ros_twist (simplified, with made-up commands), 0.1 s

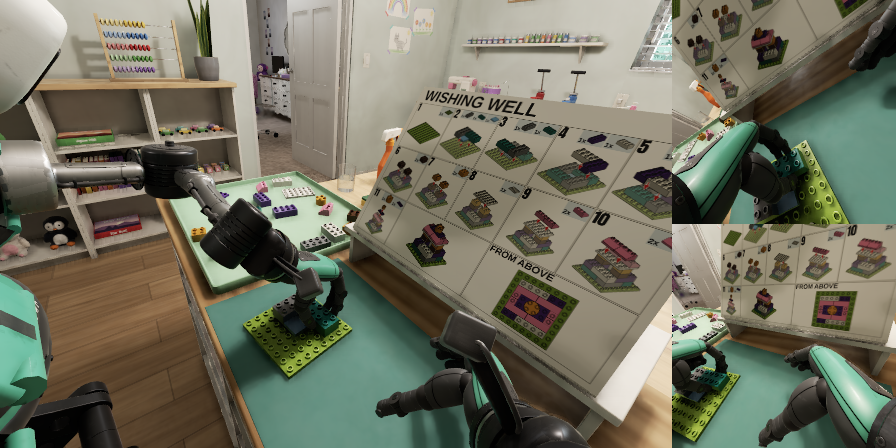R 461 -292 64, 0 70 -72, 100 0 0, 96, tips 15 -12 123, 21 106 124, 4 106 125, -13 107 122, -28 104 102. L 467 -115 26, 5 -3 -100, -100 -1 -5, 25, tips 15 -26 124, 24 -66 125, 6 -67 125, -10 -43 56, -22 -42 51. Camera 222 -382 393, 63 62 -48, 72 -70 4

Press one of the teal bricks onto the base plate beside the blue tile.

right_twist: {linear: {x: 0.000, y: 0.000, z: 0.000}, angular: {x: 0.00, y: 0.00, z: 0.00}}
right_gripper: {position: 0.096}
right_thumb: {thumb_x: 0.000, thumb_y: 0.000, thumb_z: 0.000}
right_index: {index_x: 0.000, index_y: 0.000, index_z: 0.000}
right_middle: {middle_x: 0.000, middle_y: 0.000, middle_z: 0.000}
right_ring: {ring_x: 0.000, ring_y: 0.000, ring_z: 0.000}
right_little: {little_x: 0.000, little_y: 0.000, little_z: 0.000}
left_twist: {linear: {x: 0.001, y: -0.003, z: -0.019}, angular: {x: 0.00, y: 0.00, z: 0.00}}
left_gripper: {position: 0.011}
left_thumb: {thumb_x: 0.000, thumb_y: 0.000, thumb_z: 0.000}
left_index: {index_x: 0.000, index_y: 0.000, index_z: 0.000}
left_middle: {middle_x: 0.000, middle_y: 0.000, middle_z: 0.000}
left_ring: {ring_x: 0.000, ring_y: 0.000, ring_z: 0.000}
left_little: {little_x: 0.000, little_y: 0.000, little_z: 0.000}
